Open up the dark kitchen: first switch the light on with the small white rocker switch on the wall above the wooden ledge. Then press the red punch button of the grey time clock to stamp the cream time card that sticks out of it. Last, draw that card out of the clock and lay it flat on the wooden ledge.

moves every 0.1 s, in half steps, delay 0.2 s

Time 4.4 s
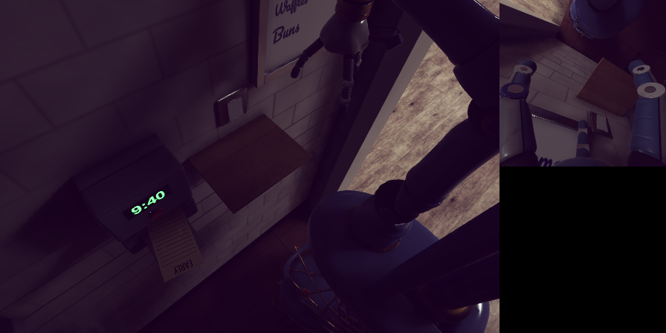C555 R545605378501600500421500439142t500418647i571541647m429541647e598580331

hold
Rt500508503i497498502m503498502
Rt500537510i482492507m517490507
Rt500569507i462482510m536479510
Rt500592489i451476507m547472507
Rt500580476i455477502m542475503
Rt500548478i472485499
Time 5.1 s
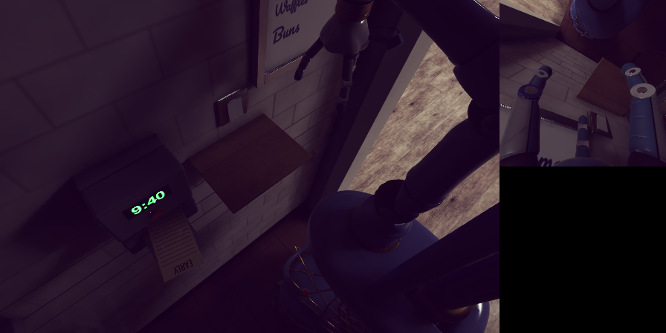C555 R545605378501600500421500439084t500466657i549531655m450529655e598580331

Rt500519488i494497500m506496500
Rt500505496i498499499m503498498
Rt500497501i495496492m509495491
Rt500480512i495494473m507497474
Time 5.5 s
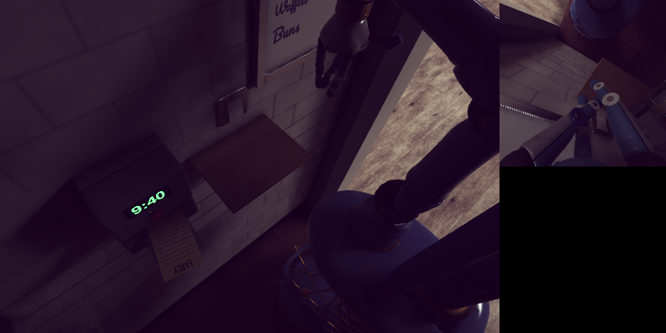C555 R545605378501600500421500439032t500529634i517514656m481510656e598580331

Rt500473513i499495459m501500458
Rt500475511i506500462m496503464
Rt500484507i505504475m495505477
Rt500492503i502503491
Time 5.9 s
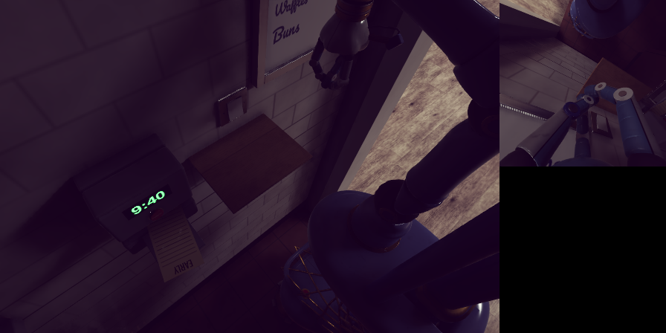C555 R545605378501600500421500439015t500517639i514505628m487504628e598580331

Rt500496501i503502497m497502497
Ri501501498m498501496
Rt500497501
Re509500510
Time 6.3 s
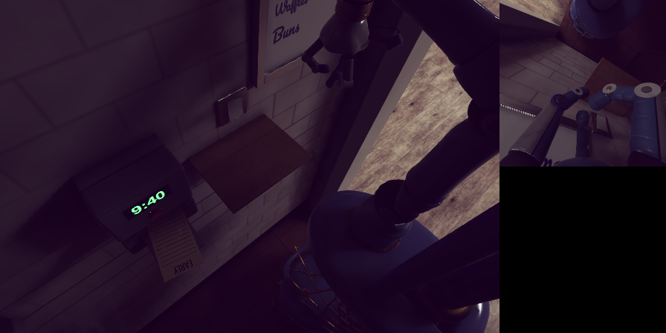C555 R545605378501600500421500439009t500502646i516509610m484509611e598580331

Re515500518
Re516500521
Re515502518
Re513502517
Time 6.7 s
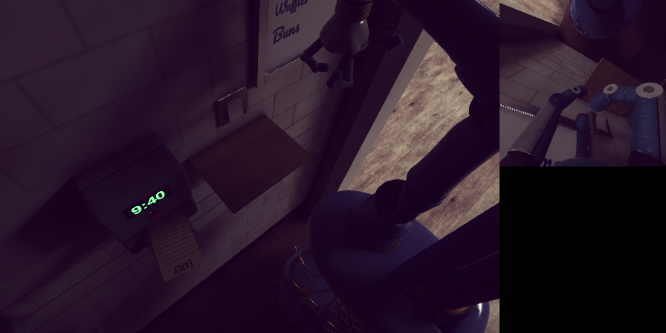C555 R545605378501600500421500439009t500500647i516510609m484509608e600580334

Re514502520
Re515502523
Re515502524
Re514504526
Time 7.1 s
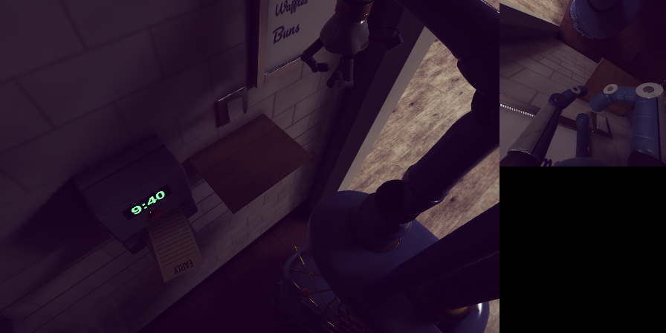C555 R545605378501600500421500439009t500500647i516510609m484509608e603580338

Re515504529
Re516504531
Re516506538
Re517508542
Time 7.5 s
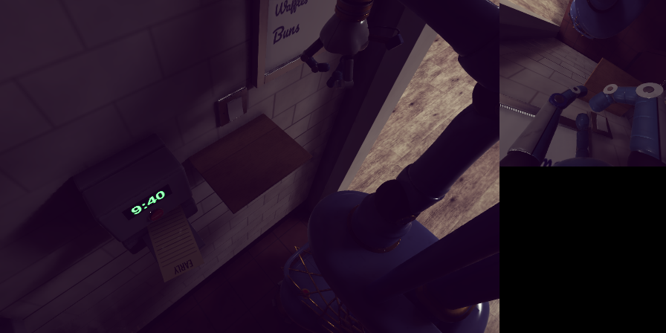C555 R545605378501600500421500439009t500500647i516510609m484509608e606581344

Re515512548
Re515514552
R500500500499502502500e513514547
R497502497501504504500e513510528
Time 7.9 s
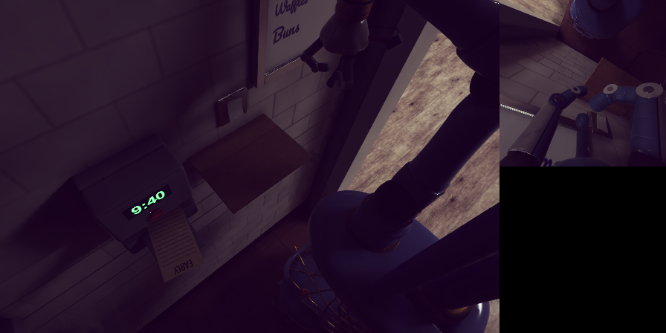C555 R545605378501600500421500439009t500500647i516510609m484509608e609583353

R492504493501508509500
R489508490502512513500
R485512488500514517500
R482514485501518522500
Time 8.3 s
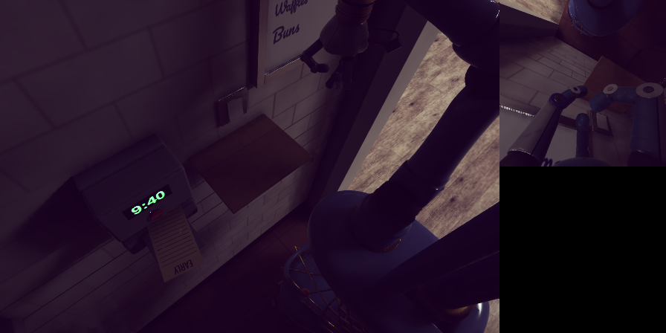C555 R543605377496600500418497442009t500500647i516510609m484509608e613585357

R478516484500522523500
R478516484501524526500
R476516485501524526500
R476516485501522526500
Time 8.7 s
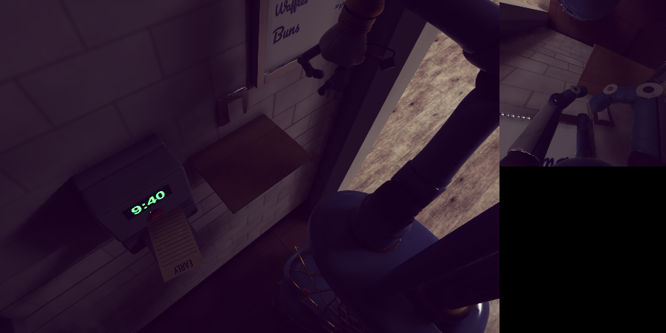C555 R539609374482598503412485454009t500500647i516510609m484509608e620587357

R475518487501522526500
R474518489501522526500
R474518490501522526500e534514495
R474518490501522526500e532514493
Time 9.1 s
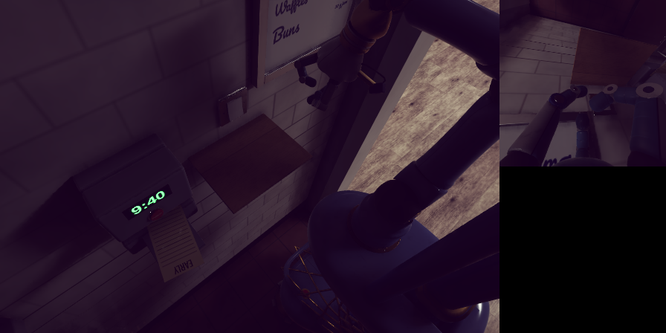C555 R533613371465593509410469469009t500500647i516510609m484509608e628589355

R475520493501524526500e530512488
R476520491501524526500
R473518492501522526500
R473520492501522526500
